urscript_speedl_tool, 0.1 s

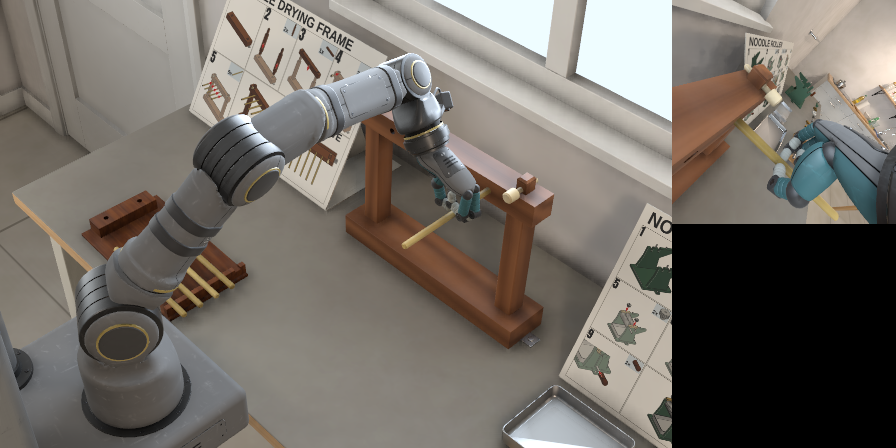R 153 1026 1157, -1 100 0, 65 0 -76, 1, tips 15 28 90, 16 46 91, 5 37 55. Base. Camera 1280, -1 67 75, 100 2 0

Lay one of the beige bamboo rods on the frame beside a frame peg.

speedl(in_tool([0.008, -0.001, -0.004, 0.00, 0.00, 0.00]), a=5)
rq_move(255)
set_thumb([0.000, 0.000, 0.000])
set_index([0.000, 0.000, 0.000])
set_middle([0.000, 0.000, 0.000])
set_base([0.000, 0.000, 0.00])
